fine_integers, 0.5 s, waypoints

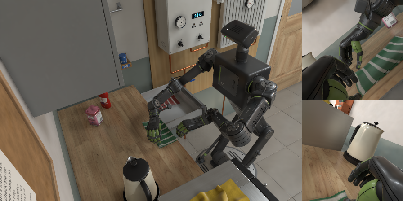R 580 17 957, 7 56 -83, 58 65 49, 32, tips 12 21 125, 21 68 125, 4 68 125, -12 68 122, -27 71 110. L 444 32 954, 54 -13 -83, -81 19 -55, 21, tips 15 -29 124, 21 -65 125, 4 -65 125, -12 -65 122, -28 -67 109. Base. Camera 939 875 2002, -28 -73 -62, -90 43 -9
58030,1735,95733,-9239,-27490,-8773,3153,1233,2142,12491,2111,6787,12526,436,6803,12501,-1229,6849,12153,-2747,7058,10954,44389,3190,95395,-16823,21213,-6435,2118,1472,-2861,12431,2091,-6465,12532,403,-6491,12532,-1232,-6499,12152,-2794,-6703,10904,0,0,0

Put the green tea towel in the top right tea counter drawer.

56813,-1818,98184,-12168,-27671,-7866,3233,1514,2297,12440,2113,7041,12527,435,7031,12502,-1231,7158,12155,-2764,7325,10953,44313,3158,95429,-16817,21208,-6434,2101,1455,-2917,12400,2089,-6484,12536,401,-6522,12481,-1230,-6505,12149,-2787,-6710,10902,-9,3,1
